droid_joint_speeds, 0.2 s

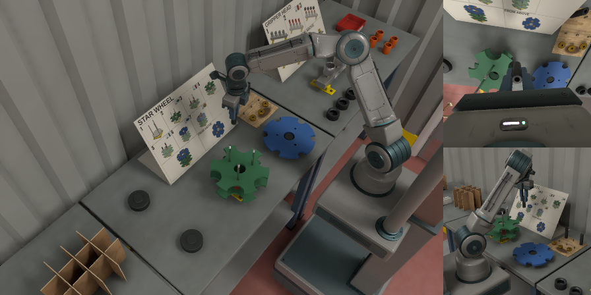R joints 16 38 58 87 -34 74 34, 563 200 254, 1 0 -100, 22 -98 1, 18. Torso joints 557. Base. Camera -12 969 1308, 38 -47 -80, -76 -65 1

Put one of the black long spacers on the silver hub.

[-0.49, -0.18, -0.11, 0.03, 0.23, 0.00, 0.89, 1.00, 0.000, 0.000, 0.000, 0.00]
